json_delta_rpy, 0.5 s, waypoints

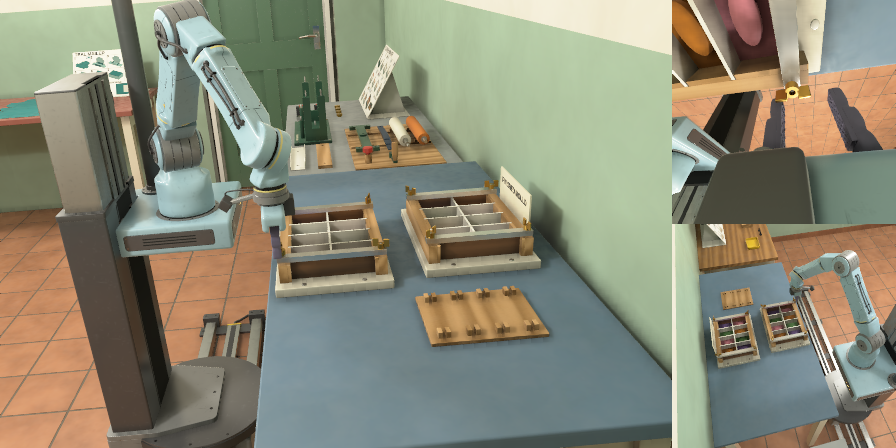R 318 -443 99, 0 0 -100, 7 -100 0, 44. Base. Camera 404 -1569 603, 3 92 -39, 100 -6 -7

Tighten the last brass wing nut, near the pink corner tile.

{"arm": {"position": {"x": 25.2, "y": -20.9, "z": 0.0}, "rotation": {"roll": -0.1, "pitch": 0.4, "yaw": -0.4}}, "base": {"forward": 0.0, "left": 0.2, "turn_left": 0.0}}
